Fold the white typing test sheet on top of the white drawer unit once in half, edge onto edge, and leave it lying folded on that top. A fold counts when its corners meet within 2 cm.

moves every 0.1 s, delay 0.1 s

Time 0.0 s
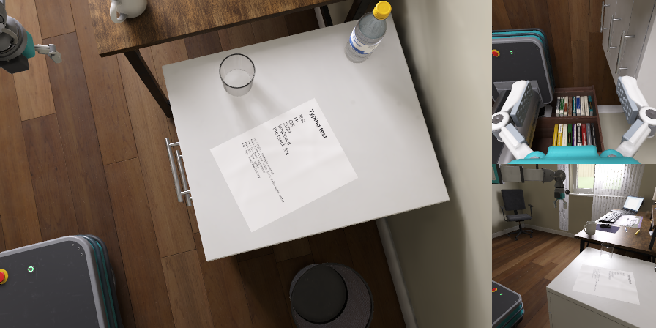C582 R407694324500600500597500524070e395646302

hold
R506500498
R517500495499499500500
R530500491498498499500
R541500488498498499500
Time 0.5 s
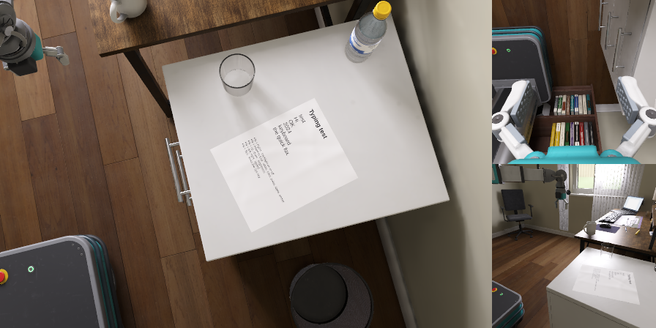C582 R412694323500600499597500525070e398646302

R547500485498498499500
R548500485498497499500
R548500485498497498500
R548500485497498498500
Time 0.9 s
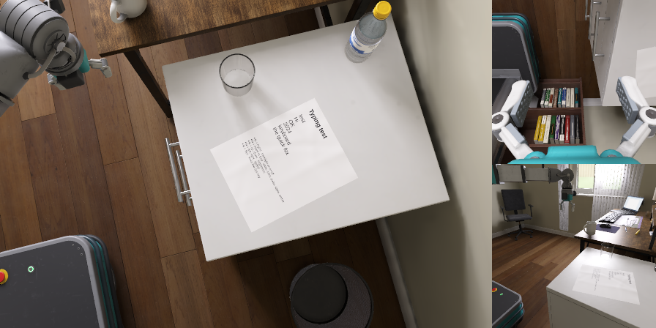C582 R433694316501600496596500529070e414646299

R548499485497498499500
R548500486498497499500
R548499486498497499500
R548499485497498498500
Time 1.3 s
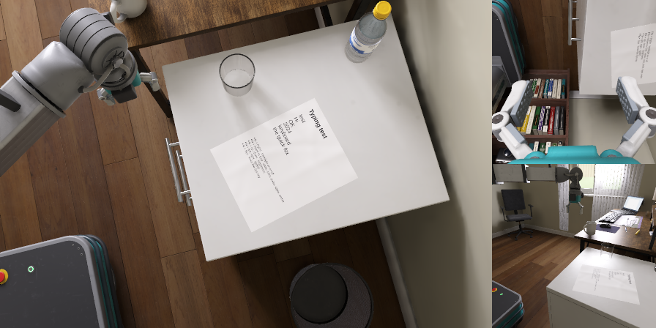C582 R454694309503600493594499533070e433646295

R548500485497498498500
R548500485498497499500
R548499485498497499500
R548499486497498498500
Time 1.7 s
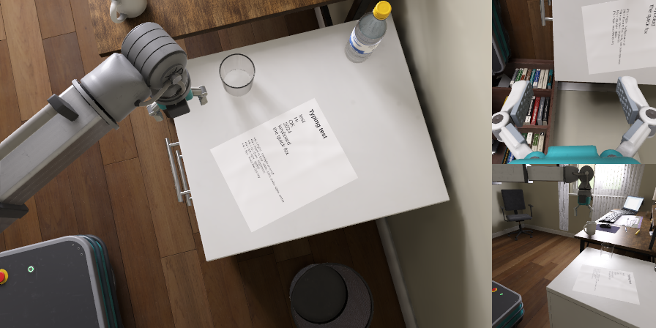C582 R476694302505599490593499537070e452646292

R547499486497498498500
R547499485497497499500
R548499485498497499500
R548499486498498499500
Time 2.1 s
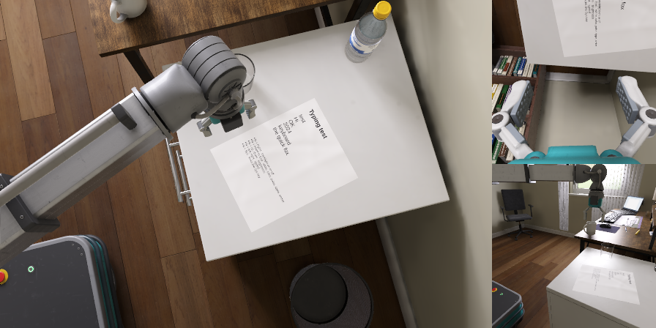C582 R497694296507599486592500540070e471646289

R548499485497498499500
R548499485497497499500
R541499487498498499500
R531499491498498499500
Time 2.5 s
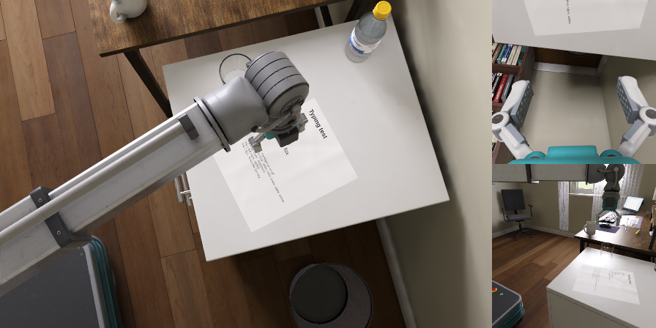C582 R518694289508598483590500544070e490646285

R518499494
R507500498
hold
hold
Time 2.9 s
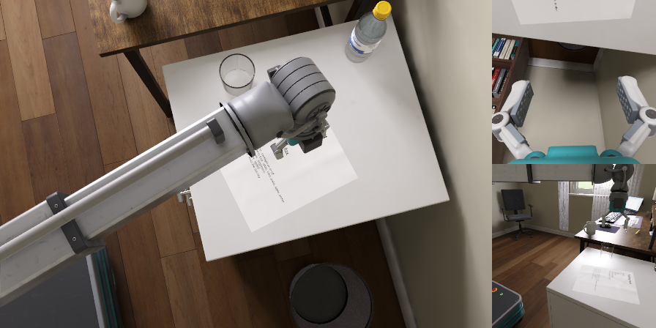C582 R525693287509598481589500545070e499646284

hold
R500502500
R500507500e500507500
R500512500e500512500
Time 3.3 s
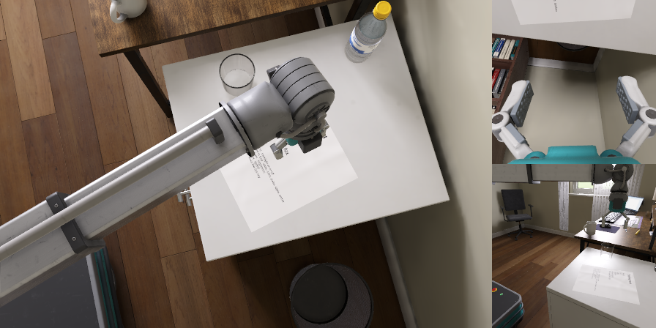C582 R525694287509598481589500545070e498646284

R500516500e500516500
R500519500e500519500
R500523500e500521499
R500527500e501521498
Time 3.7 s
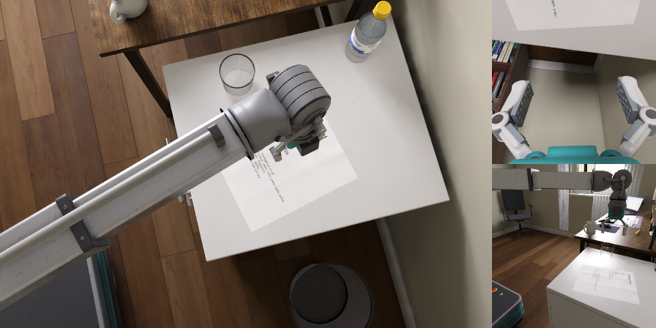C582 R525702287509598481589500545070e498653284

R500528500e501522498
R500528500e500521499
R500527500e500521500
R500528500e500521500
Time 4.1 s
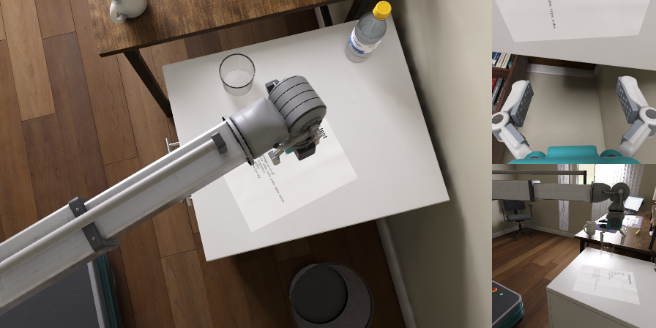C582 R525713287509598482589500545070e499665283

R500528500e500521500
R500528500e500521500
R500528500e500521500
R500528500e500521500
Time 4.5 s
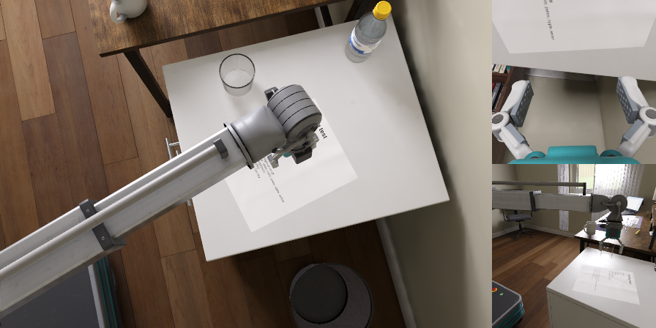C582 R525722287509598482589500545070e499673283

R500528500e500521500
R500528500e500521500
R500527500e500521500
R500527500e500521500
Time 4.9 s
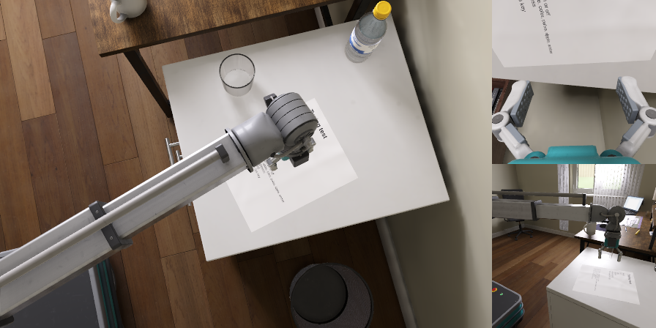C582 R525732287509598482589500545070e499683283

R499528500e500521500
R500527500e500521500
R500527500e500521500
R500528500e500521500
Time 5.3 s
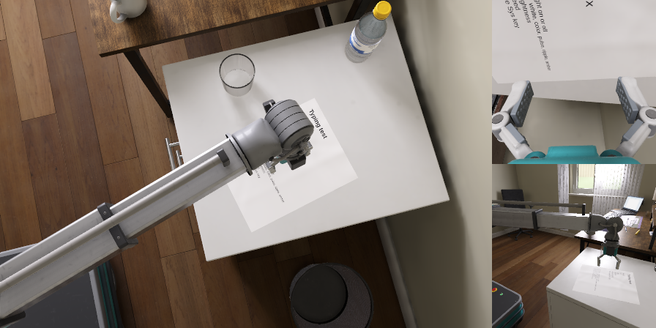C582 R525742287509598482589500545070e499693283

R500528500e500521499
R500527500e500521500
R500527500e500521500
R500525500e500521500
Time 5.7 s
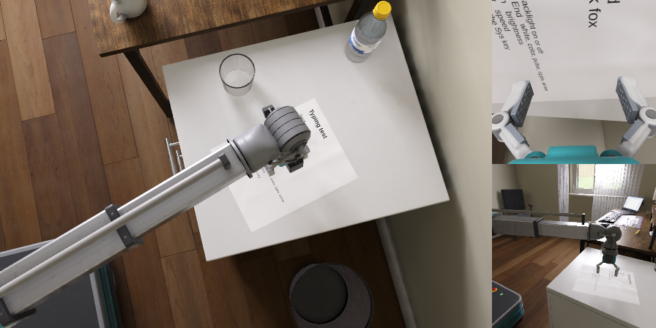C582 R525752287509598482589500545070e499703283

R500522500e500521501
R500517500e499517501
R500509500e500509500
R500503500e500503500
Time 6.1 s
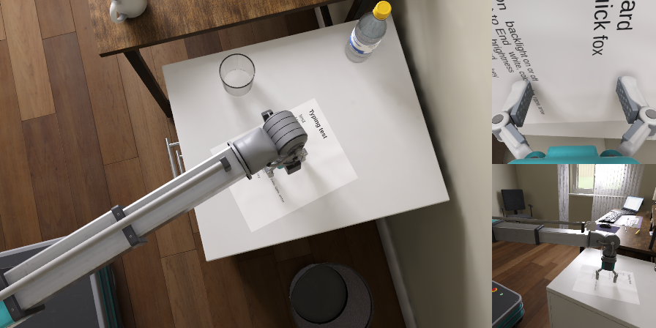C582 R525760287509598481589500545070e498712284

hold
hold
R500499500501500500500
R500500501502499501496
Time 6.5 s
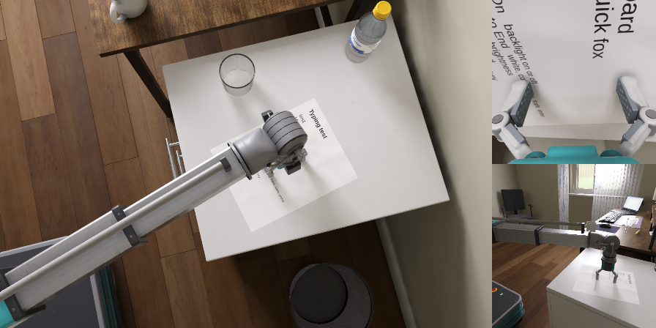C582 R525761287509598482589500545070e499713284

R500501501503499502500
R500502500503500502493
R499501500501500500500
R500500500498500499490
